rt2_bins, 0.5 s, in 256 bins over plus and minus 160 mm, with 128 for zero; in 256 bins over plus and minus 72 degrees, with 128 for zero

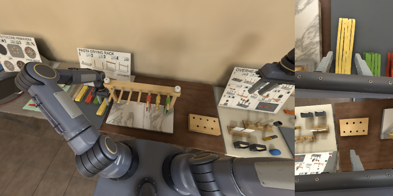R 386 -398 372, 0 0 -100, 0 100 0, 30. L 408 397 39, -31 2 -95, 9 100 -1, 52. Base. Camera 43 11 731, 55 9 -83, 16 -99 0

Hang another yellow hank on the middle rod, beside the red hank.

0 128 128 128 128 128 128 186 128 128 120 128 128 128 177 128 128 128
